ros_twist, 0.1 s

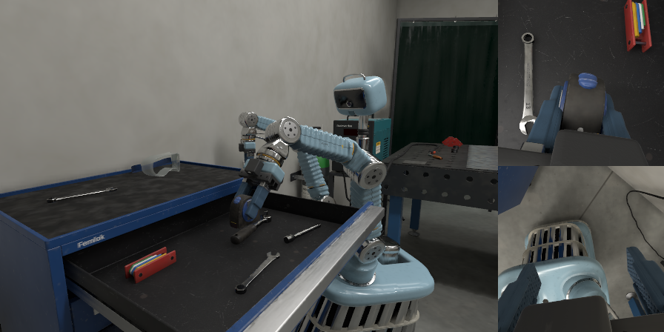R 425 -202 914, 0 0 -100, 0 -100 0, 94. L 543 511 958, 52 41 -75, 63 -78 1, 36. Camera 624 1164 1190, -14 -97 -19, -99 15 -2

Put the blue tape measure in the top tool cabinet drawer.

right_twist: {linear: {x: 0.000, y: 0.000, z: 0.000}, angular: {x: 0.00, y: 0.00, z: 0.00}}
right_gripper: {position: 0.094}
left_twist: {linear: {x: 0.050, y: 0.075, z: -0.062}, angular: {x: 0.00, y: 0.00, z: 0.00}}
left_gripper: {position: 0.000}
